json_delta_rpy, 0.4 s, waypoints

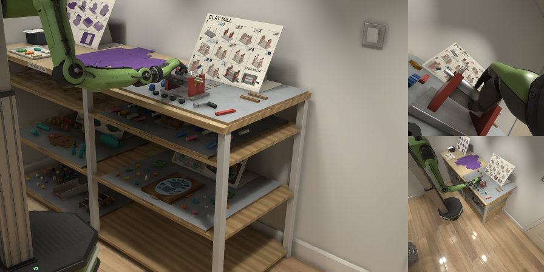R 565 -288 89, 79 -4 -61, 61 10 79, 23, tips 15 21 125, 16 73 125, 6 43 74, -10 40 66. Base. Camera -698 -1829 652, 62 69 -38, 75 -66 3

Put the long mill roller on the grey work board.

{"arm": {"position": {"x": 0.0, "y": 0.2, "z": 0.4}, "grip": 0.16, "thumb": {"thumb_x": 0.0, "thumb_y": 5.0, "thumb_z": 0.0}, "index": {"index_x": -1.0, "index_y": -5.0, "index_z": 0.0}, "middle": {"middle_x": -0.1, "middle_y": 0.4, "middle_z": -0.1}, "ring": {"ring_x": 0.0, "ring_y": 0.0, "ring_z": 0.1}}}
